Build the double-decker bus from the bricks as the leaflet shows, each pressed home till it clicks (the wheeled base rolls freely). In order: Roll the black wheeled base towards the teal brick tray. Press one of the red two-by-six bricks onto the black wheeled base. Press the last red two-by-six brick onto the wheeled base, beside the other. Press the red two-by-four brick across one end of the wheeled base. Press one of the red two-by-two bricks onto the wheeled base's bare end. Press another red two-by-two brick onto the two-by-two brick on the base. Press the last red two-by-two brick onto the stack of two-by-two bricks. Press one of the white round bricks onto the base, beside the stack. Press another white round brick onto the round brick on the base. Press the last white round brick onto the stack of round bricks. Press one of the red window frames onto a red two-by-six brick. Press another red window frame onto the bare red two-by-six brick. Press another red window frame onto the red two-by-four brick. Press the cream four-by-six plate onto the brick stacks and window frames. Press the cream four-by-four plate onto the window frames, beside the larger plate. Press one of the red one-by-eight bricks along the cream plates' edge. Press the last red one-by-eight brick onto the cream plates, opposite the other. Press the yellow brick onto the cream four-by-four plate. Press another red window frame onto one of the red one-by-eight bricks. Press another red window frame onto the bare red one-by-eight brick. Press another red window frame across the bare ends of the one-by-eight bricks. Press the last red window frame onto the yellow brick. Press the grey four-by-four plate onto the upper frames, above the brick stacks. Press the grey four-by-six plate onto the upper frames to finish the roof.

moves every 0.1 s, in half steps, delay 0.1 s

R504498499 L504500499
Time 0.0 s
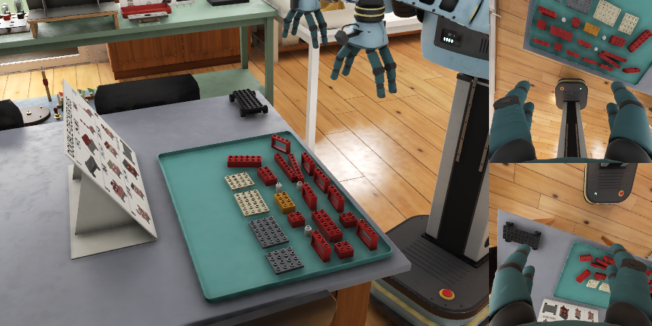C531 R543612614501600501560500420112t519434631i519566631m481566631r481434631e569589678 L565603510501600499439501579112t519566631i519434631m481434631r481566631e637572503

B502498496
B508492486
B516484471
B524476457
B530469445
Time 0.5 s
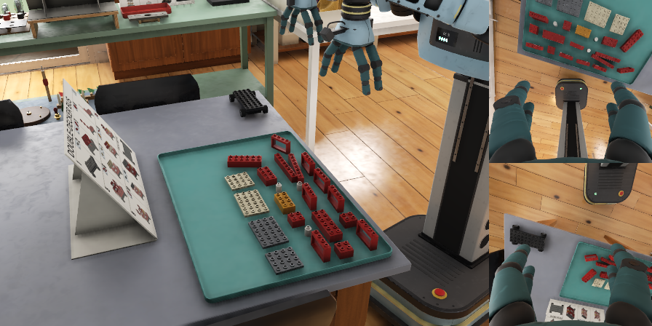C531 R539611621501600501556501417112t519434631i519566631m481566631r481434631e568590682 L555603516500600500443501582112t519566631i519434631m481434631r481566631e629572505

R495502505 B535462435
B538458428
B541455423
B541455422
B540456424
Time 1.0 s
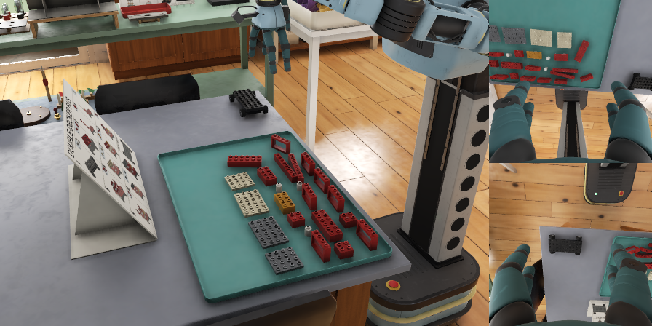C531 R521612659502600501533500406112t519434631i519566631m481566631r481434631e565589710 L511604554501600499465501594112t519566631i519434631m481434631r481566631e583572523

B537459429
B534464437
L507496496 B528470448
B521478460
B514486474
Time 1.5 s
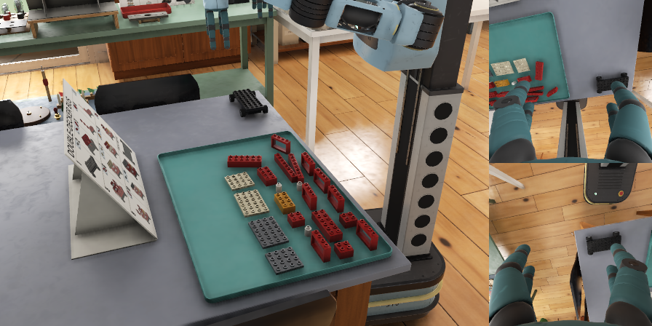C531 R514612698502600500511500401112t519434631i519566631m481566631r481434631e569589738 L480604597501600498487502599112t519566631i519434631m481434631r481566631e542572552

hold
hold
hold
hold
hold
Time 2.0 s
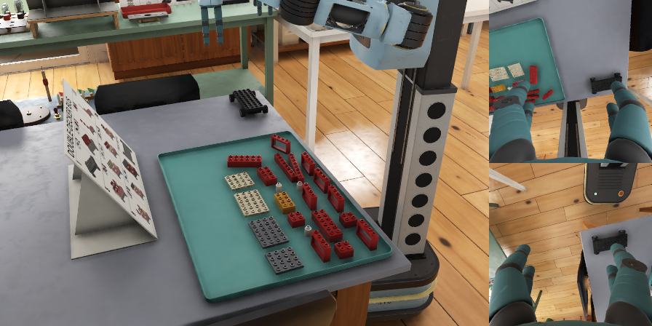C531 R514611702501600500508500400112t519434631i519566631m481566631r481434631e570590743 L477603602500600499490501599112t519566631i519434631m481434631r481566631e535572558

hold
R502500499
hold
hold
hold
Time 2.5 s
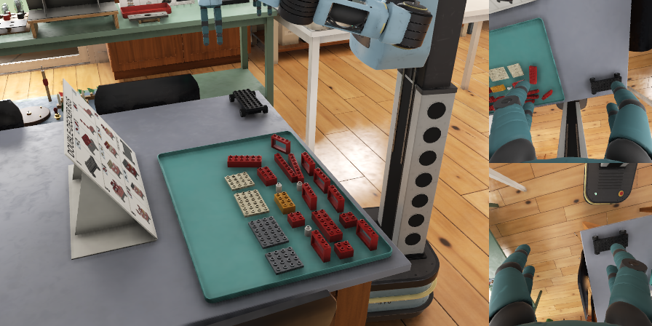C531 R514612702502600500508500400112t519434631i519566631m481566631r481434631e570590743 L477603603500600499490501599112t519566631i519434631m481434631r481566631e535572559

hold
E502500
E518503
E547508
E582514
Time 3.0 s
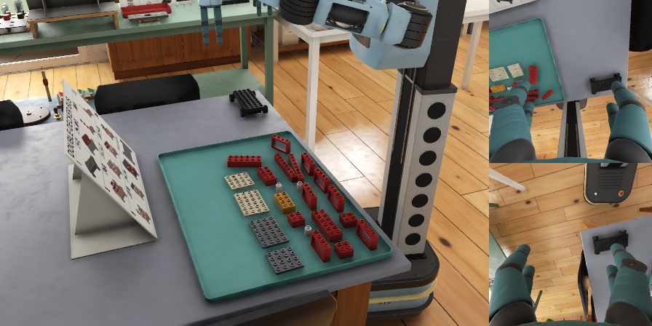C531 R514612703502600500508500400112t519434631i519566631m481566631r481434631e570589743 L477603603500600499490501599112t519566631i519434631m481434631r481566631e535572559

E610519
E623521
E618520
E596516
E561510
